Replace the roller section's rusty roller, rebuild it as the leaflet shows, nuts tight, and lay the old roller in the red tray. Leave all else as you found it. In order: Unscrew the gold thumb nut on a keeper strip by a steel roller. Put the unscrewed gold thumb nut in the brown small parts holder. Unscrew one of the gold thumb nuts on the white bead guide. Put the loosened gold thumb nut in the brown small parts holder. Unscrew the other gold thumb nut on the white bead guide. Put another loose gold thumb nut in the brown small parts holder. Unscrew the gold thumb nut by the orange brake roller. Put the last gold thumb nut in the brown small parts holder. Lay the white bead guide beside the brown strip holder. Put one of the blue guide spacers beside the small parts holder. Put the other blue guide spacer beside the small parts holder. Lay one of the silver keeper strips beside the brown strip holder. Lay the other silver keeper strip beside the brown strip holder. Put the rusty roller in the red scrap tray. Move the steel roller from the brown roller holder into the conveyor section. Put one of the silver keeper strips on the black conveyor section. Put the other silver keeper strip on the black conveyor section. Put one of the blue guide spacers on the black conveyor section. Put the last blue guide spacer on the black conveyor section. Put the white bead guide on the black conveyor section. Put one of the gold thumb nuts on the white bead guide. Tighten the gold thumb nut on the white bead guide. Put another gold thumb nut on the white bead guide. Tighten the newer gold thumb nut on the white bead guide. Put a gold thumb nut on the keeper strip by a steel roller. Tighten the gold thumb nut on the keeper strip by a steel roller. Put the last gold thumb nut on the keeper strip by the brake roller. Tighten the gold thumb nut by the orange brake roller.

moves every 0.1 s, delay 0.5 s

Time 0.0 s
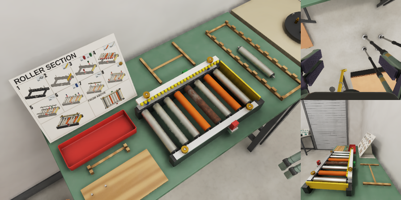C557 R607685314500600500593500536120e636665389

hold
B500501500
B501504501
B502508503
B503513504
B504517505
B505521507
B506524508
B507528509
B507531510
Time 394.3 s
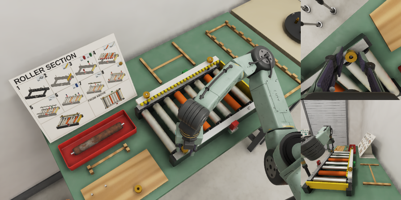C557 R525719341500600500400500498036e588674403

R500500500500447500500e499501500
R500500500500446500500e498506501
R500500500500448500500
R500500500500457500500e491519503
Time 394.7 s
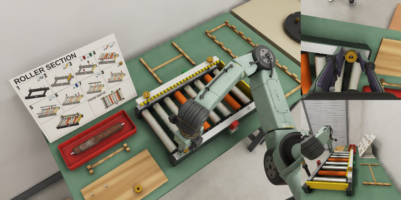C557 R526719341500600500433500426036e589674403

R500500500500467500500
R500500500500483500500
R500501500500495500500
R500500500
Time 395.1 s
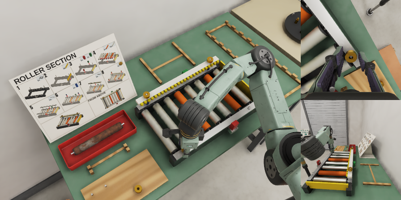C557 R526719341500600500510500400036e588675403

R500500500500500499480
hold
R500500500
hold
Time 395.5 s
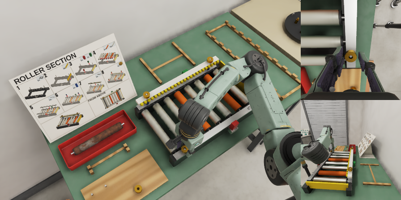C557 R525719341500600500555500416036e585682404

hold
hold
hold
hold
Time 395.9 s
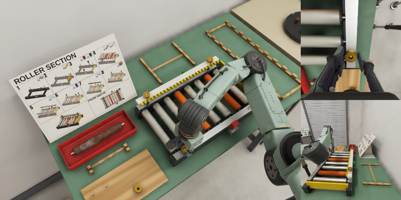C557 R525719341501600500556500417029e585682404

R500500500500512500500
R500500500500525501500e507486498
R500500500500537501500
R500500500500545500500e511477496
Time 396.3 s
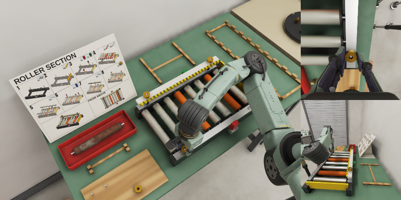C557 R525719341501600500556500417026e585682404

R500500500500550500500
R500500500501550500500e511474494
R500500500501549500500e511472492
R500500500500549500500
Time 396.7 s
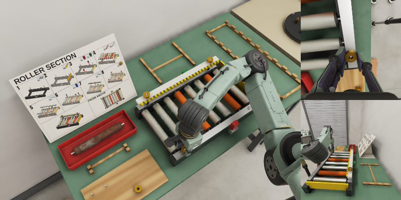C557 R525719341500600500540500408026e586679404

R500500500500549500500e503490497
R500500500501550500500e498500501
R500500500500551500500e499500500
R500500500500551500500e499502500
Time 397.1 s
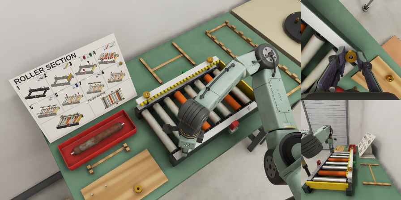C557 R525719341500600500468500405026e591669402

R500500500500549500500e499500500
R500500500500549500500e499501500
R500500500500550500500e501496499
R500500500500551500500e501498499
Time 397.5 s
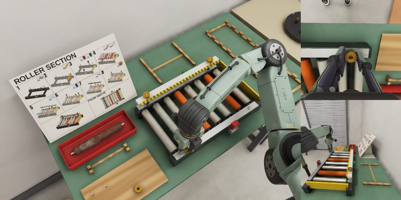C557 R525719340500600500412500452026e593664400

R500500500500550500500e499502500
R500500500500550500500e500500500
R500500500500550500500e499502501
R500500500500550500500e500501501
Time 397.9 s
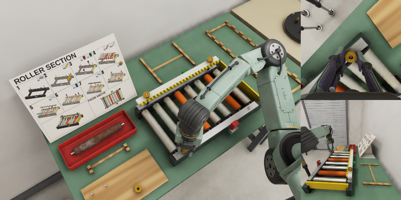C557 R525719340500600500403500526026e593664400

R500500500500550500500e500501500
R501500500500549500500e500503501
R501500500500550500500e501499500
R501500500500551500500e501497500
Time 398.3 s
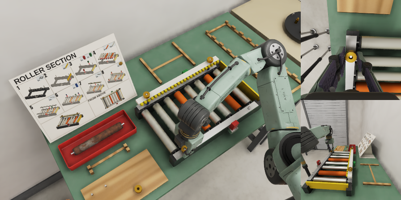C557 R525719340500600500449500586026e593663400

R501500500500550500500e502496499
R501500500500550500500e500502500
R501500500500550500500e500501500
R501500500500550500500e499501500
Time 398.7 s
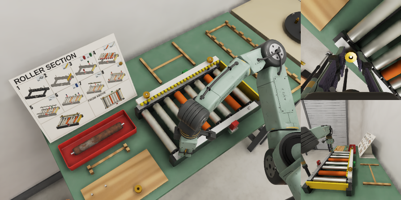C557 R525719341500600500521500598026e593664400

R500500500500550500500e501496499
R500500500500549500500e501499499
R500500500500539500500
R500499500500529500500
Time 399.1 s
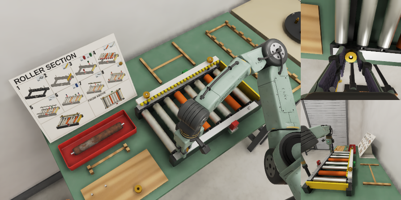C557 R525719341500600500583500556026e593663400

R500499500500517500500
hold
hold
hold
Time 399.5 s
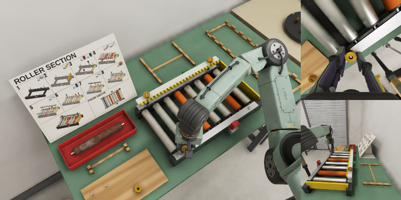C557 R525719341500600500598500482026e593663400

hold
hold
hold
R500498500
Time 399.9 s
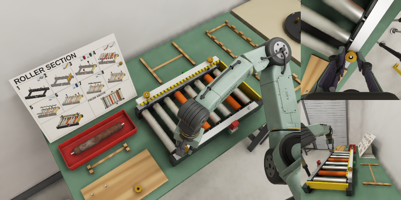C557 R525719341500600500590500456026e595660399

hold
hold
R500498500500500500514
R500498500500500500510
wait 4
R501501500500493500500
R500501500500482500500
